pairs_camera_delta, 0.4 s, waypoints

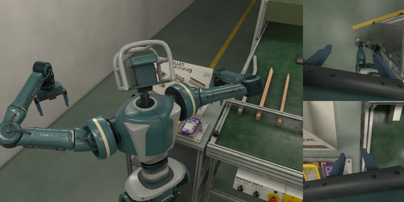R 386 9 1635, 4 73 69, 97 13 -19, 44. L -451 33 1273, 2 80 60, 84 -35 43, 110. Base. Camera 1121, -1 -80 -60

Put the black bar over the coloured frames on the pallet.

R: position x=+77 y=-45 z=+59 rotation rx=+1.9 ry=+1.6 rz=-0.2 | L: position x=+0 y=+0 z=+1
